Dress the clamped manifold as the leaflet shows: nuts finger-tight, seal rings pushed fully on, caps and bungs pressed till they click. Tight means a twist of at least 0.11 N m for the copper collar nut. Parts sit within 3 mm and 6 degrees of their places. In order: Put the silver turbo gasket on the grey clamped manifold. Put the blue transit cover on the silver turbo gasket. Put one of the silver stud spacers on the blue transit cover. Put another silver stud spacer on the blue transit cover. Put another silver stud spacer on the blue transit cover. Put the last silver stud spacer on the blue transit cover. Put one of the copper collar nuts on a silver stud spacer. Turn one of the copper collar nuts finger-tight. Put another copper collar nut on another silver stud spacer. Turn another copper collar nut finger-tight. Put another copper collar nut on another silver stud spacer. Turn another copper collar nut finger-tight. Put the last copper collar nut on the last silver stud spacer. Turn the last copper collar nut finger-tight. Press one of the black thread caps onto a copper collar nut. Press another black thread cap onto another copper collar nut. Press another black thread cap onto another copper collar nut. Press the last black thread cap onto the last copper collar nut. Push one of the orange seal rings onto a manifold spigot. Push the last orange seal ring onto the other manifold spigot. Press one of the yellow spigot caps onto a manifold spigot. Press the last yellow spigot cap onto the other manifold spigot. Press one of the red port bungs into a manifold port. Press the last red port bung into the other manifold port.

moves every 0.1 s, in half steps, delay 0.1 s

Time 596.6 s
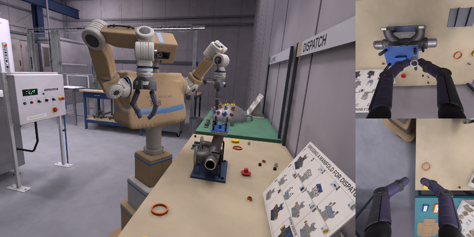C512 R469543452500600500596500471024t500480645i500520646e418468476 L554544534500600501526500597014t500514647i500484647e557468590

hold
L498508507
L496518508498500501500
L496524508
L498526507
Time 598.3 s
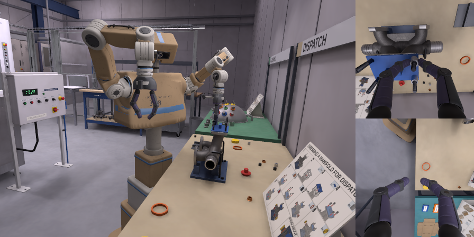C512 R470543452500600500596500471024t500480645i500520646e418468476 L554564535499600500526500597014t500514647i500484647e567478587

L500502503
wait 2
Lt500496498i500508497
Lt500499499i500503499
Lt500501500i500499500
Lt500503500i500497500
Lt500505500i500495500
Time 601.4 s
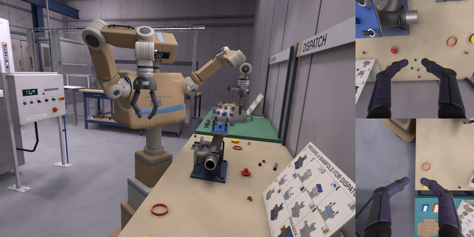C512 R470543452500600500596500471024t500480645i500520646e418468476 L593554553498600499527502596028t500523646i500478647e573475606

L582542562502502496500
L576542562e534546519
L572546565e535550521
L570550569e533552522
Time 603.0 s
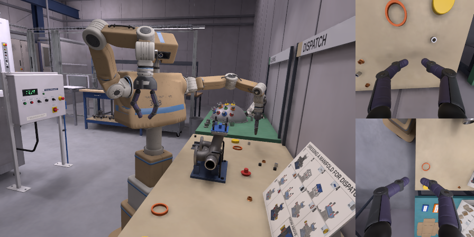C512 R470543452500600500596500471024t500480645i500520646e418468476 L640602617500600499530501596028t500523646i500478647e591516633

L488538561e492528535
L487528547e492522528
L488516533e495512519
L490508519
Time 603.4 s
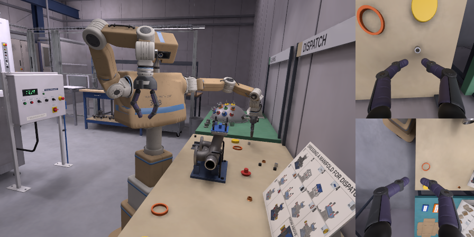C512 R470543452500600500596500471024t500480645i500520646e418468476 L639612631500600499530501596028t500523646i500478647e589522641

L492500506
hold
hold
hold
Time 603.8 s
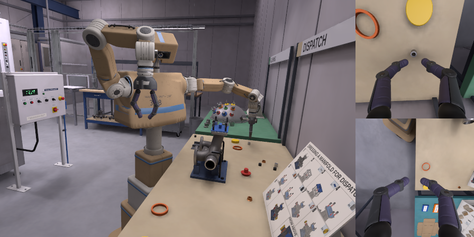C512 R470543452500600500596500471024t500480645i500520646e418468475 L638613634500600499530500596028t500523646i500478647e588523644

hold
hold
L496494498
L495494497
hold
L494496499
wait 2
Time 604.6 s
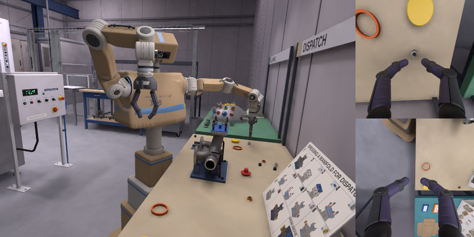C512 R470543452500600500596500471024t500480645i500520646e418468476 L638613633500600499529500596028t500523646i500478647e588522644

L497500500
L494508499
L494522499
L494536499
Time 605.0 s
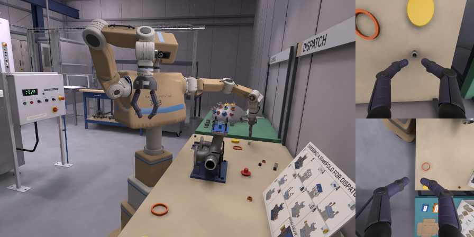C512 R470543452500600500596500471024t500480645i500520646e418468476 L638615633500600500530500596028t500523646i500478647e588523644

L494540499
L496538501500500500500t500498500i500502500
L497528500t500494500i500505500
L497516500i500505500
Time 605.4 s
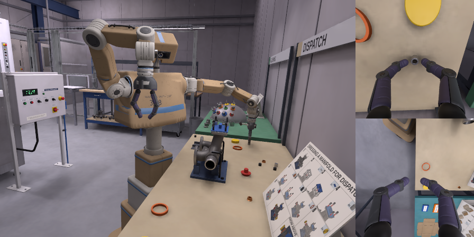C512 R470543452500600500596500471024t500480645i500520646e418468476 L637624633499600500530500596027t500522646i500479647e589527641

L497506500t500494500i500505500
Lt500494500i500505500
Lt500497500i500506500
Lt500497498i500505498
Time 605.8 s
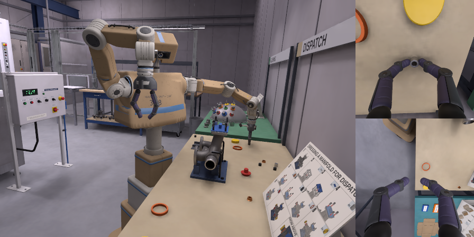C512 R470543452500600500596500471024t500480645i500520646e418468476 L637626633500600500530501596016t500515647i500483647e589529640

Lt500494497i500509496
L496496501
Lt500493498i500509497
hold
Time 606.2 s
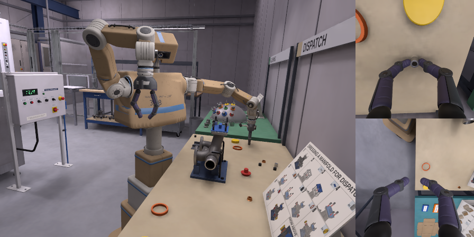C512 R470543452500600500596500471024t500480645i500520646e418468476 L637626633500600500530500596015t500515646i500484646e589529640

L497494500
L498490504
L499480506
L500466503
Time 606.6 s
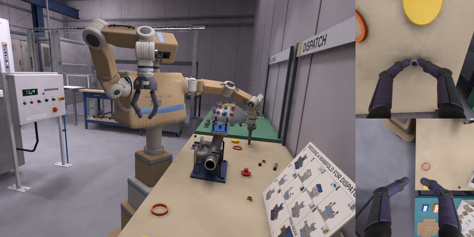C512 R470543452500600500596500471024t500480645i500520646e418468476 L638625634500600500530500596014t500515646i500484647e589529640

L497458484
L493454459
L488456432500498500500
L482460409500494500500
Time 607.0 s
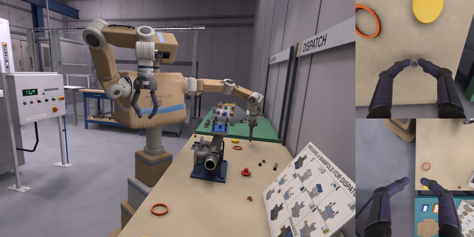C512 R470543452500600500596500471024t500480645i500520646e418468476 L637617628500600499529501596014t500515646i500484647e589525641

L474464402501494502500
L470460403501494502500
L465454407498494501500
L461448408498494501500e506472464
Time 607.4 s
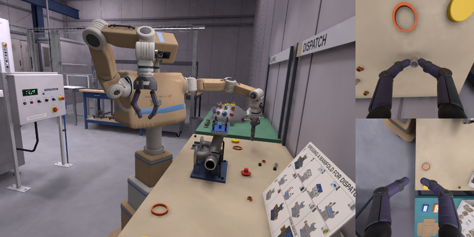C512 R470543452500600500596500471024t500480645i500520646e418468476 L633609607500600500525500597014t500515646i500484647e591521636

L456446412500494500500e504462458
L454442416500492500500e502454455
L455440420500492503500e499454452
L454438424500492503500e497454448
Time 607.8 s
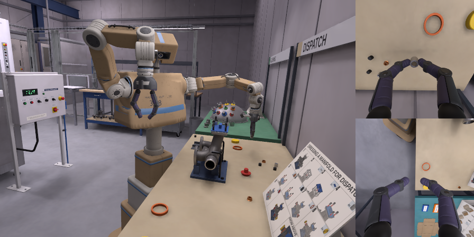C512 R470543452500600500596500471024t500480645i500520646e418468476 L624597588501600500520500598014t500515646i500484647e591513629

L450436427500492500500e492450449
L449434428500492500500e487446449
L446432431498492501500e483444444
L446430433500492503500e476444445
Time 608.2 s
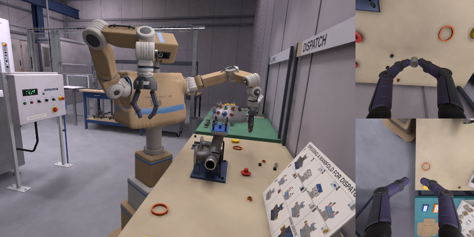C512 R470543452500600500596500471024t500480645i500520646e418468476 L614584571501600500514500599014t500515646i500484647e589502619

L446428433500492503500e472446443
L445428436500492500500e467446444
L444426438500492500500e461444446
L442424442498492501500e454444447
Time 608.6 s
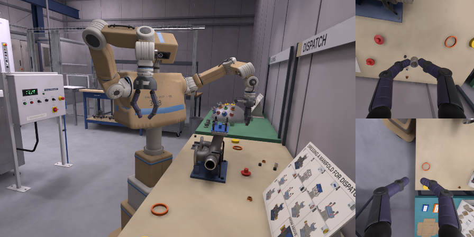C512 R470543452500600500596500471024t500480645i500520646e418468476 L602568557500600500507500600014t500515646i500484647e583490608

L443424446498494501500e451450450
L441424447500494500500e444450448
L438424447501494502500e438454447
L439424451500494503500e433456449
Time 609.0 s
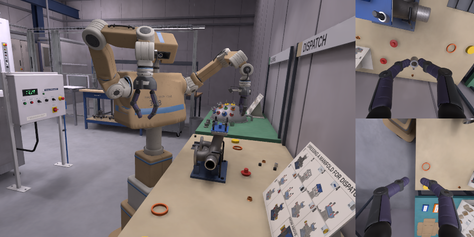C512 R470543452500600500596500471024t500480645i500520646e418468476 L590552545501600500502500600014t500515646i500484647e573477598

L446432459498496501500e436466457
L452442467500498500500e443476462
L463460476500498500500e456484469
L476476486e471492480
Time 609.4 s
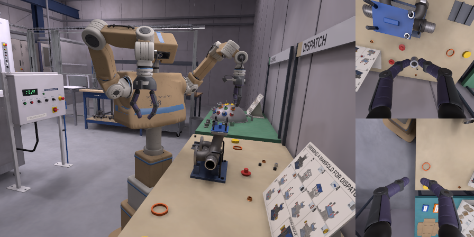C512 R469543452500600500596500471024t500480645i500520646e418468476 L579539535500600500499500600014t500515646i500484647e559469590

L488490495e486498489
L496496501e494500492
hold
hold
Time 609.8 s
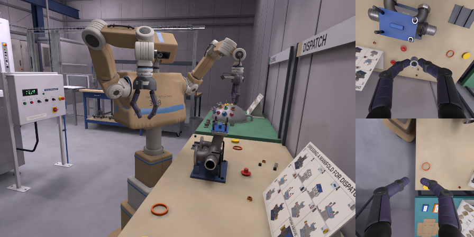C512 R470543452500600500596500471024t500480645i500520646e418468476 L576537534500600500499500600014t500515646i500484647e555467587

hold
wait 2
L501500507
hold
hold
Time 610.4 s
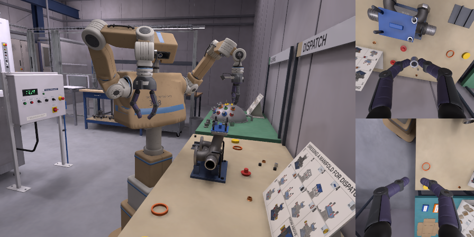C512 R469543452500600500596500471024t500480645i500520646e418468476 L577537534500600500499500600014t500515646i500484647e555467588

hold
B500500496
B500500485
B500500468
B501500452
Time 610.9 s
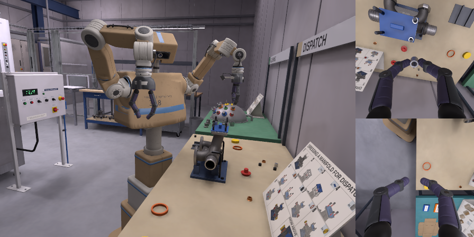C512 R467543452500600500595500469024t500480645i500520646e416468477 L576537532500600500501500600014t500515646i500484647e555467586

B501500442
B501500440
B501500442
B500500455
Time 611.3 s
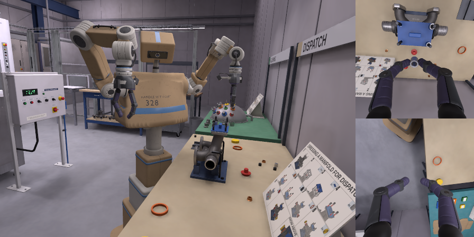C512 R447543453500600500589500454024t500480645i500520646e401468486 L568537514500600500517500598014t500515646i500484647e556467571

B500500471
hold
hold
hold
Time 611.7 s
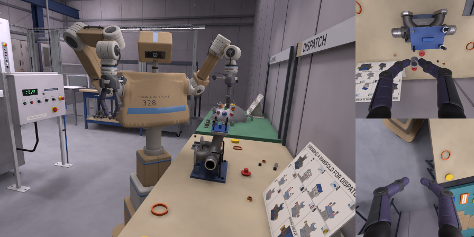C512 R436543455500600500584500446024t500480645i500520646e393468492 L561537505500600500526500596014t500515646i500484647e556467562

hold
hold
L498510504
L498524504
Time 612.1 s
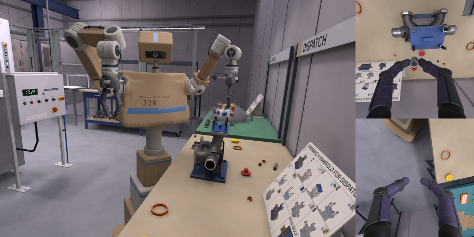C512 R436543455500600500584500446024t500480645i500520646e393468492 L562537505500600500526500596014t500515646i500484647e556467563

L498532504
L498530504
L498518504
hold
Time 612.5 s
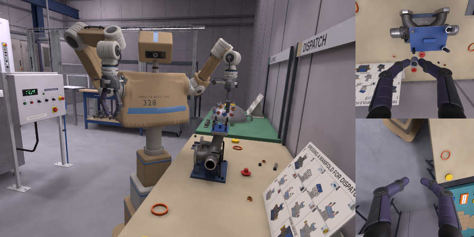C512 R436543455500600500584500446024t500480645i500520646e393468492 L561544505500600500526500597014t500515646i500484647e560470562

hold
L500506503
L500518503498498501500i500510496
L498526504
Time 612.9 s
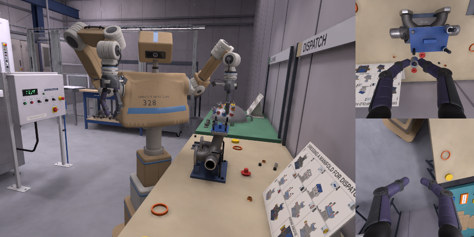C512 R436543455500600500584500446024t500480645i500520646e393468492 L561545505500600500526500596014t500515646i500484647e561470562

L498526504498500501500
L500524503
L498522504
L498518504
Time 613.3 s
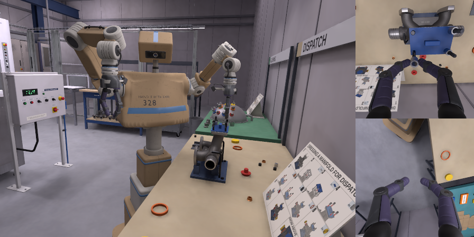C512 R436543455500600500584500446024t500480645i500520646e393468492 L561551505499600499526501597014t500515646i500484647e565473562

L500516503
L500520503
L500526503
L501532504
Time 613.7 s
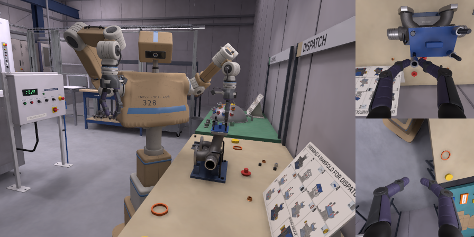C512 R436543455500600500584500446024t500480645i500520646e393468492 L561556505499600499526501597014t500515646i500484647e567476561

L501534504
L500528503
L498522504
L498514504
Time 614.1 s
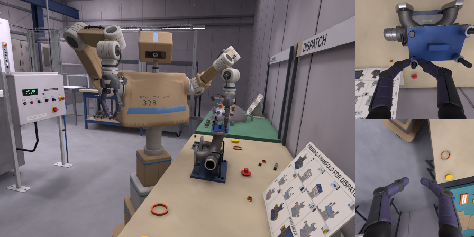C512 R436543455500600500584500446024t500480645i500520646e393468492 L561563505499600499526501597014t500515646i500484647e570479560

L500506503
hold
hold
hold
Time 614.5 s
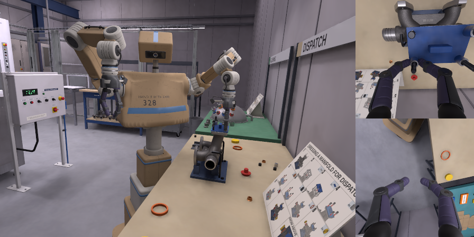C512 R436543455500600500584500446024t500480645i500520646e393468492 L561565505499600499526501597014t500515646i500484647e571480559

hold
Lt500495499i500507498
Lt500498499i500502499
Lt500501500i500499500
Lt500503500i500497500
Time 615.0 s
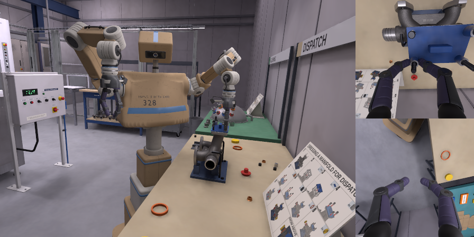C512 R436543455500600500584500446024t500480645i500520646e393468492 L561565505499600499526501597015t500515647i500483647e571480559

Lt500505500i500495500
Lt500506500i500495500
Li500498500
Lt500502500
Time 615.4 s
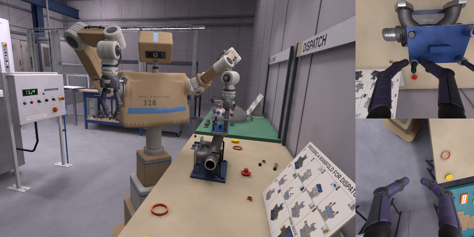C512 R436543455500600500584500446024t500480645i500520646e393468492 L561565505499600499526501597026t500521647i500479647e571480559

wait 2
L502494506
L505490509e495492504
L502482509
L499470506i500499500
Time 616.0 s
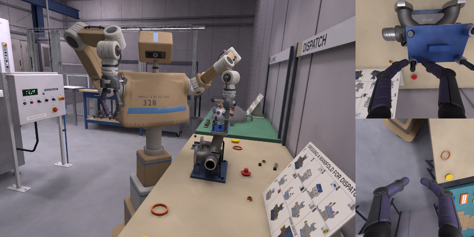C512 R436543455500600500584500446024t500480645i500520646e393468492 L561564505499600499526501597027t500522647i500479647e571479560

L500452503
L504436505500504500500
L520422512500522500500
L543420521500540497500
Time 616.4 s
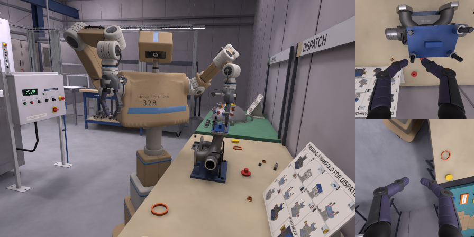C512 R436543455500600500584500446024t500480645i500520646e393468492 L562555506499600499527501596028t500522647i500478647e568475562

L571448533501552494500
L590482540501562494500
L597514542503570495500e532510520
L595536544504576492500e547526516
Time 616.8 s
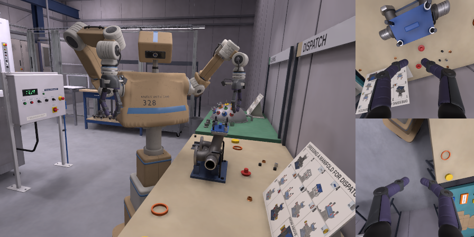C512 R436543455500600500584500446024t500480645i500520646e393468492 L576544512501600499560500580028t500522647i500478647e566469570

L591550542504582492500e552534517
L588558541504588492500e554540515
L580562538506588492500e551546512
L576566536508588491500e549550509
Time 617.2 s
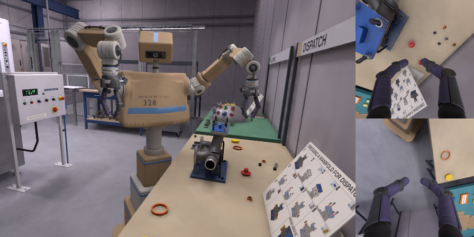C512 R437543455500600500584500446024t500480645i500520646e393468492 L596554520505600499595496531028t500522647i500478647e578475575

L572570534508588491500e547554510
L571572533508590491500e544558513
L569576531508590491500e543564511
L567578531510588490500e540568511
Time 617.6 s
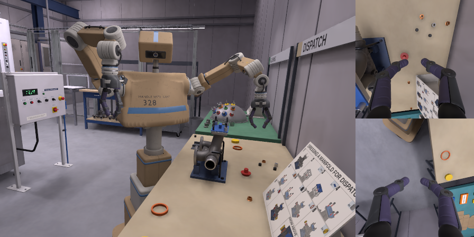C512 R437543455500600500584500446024t500480645i500520646e393468492 L613569527510600500594491466028t500522647i500478647e588487578

L565580529511586491500e536572509
L564582528511582491500e531574506
L561584527511576491500e524572504
L560588529509572492500e520574502
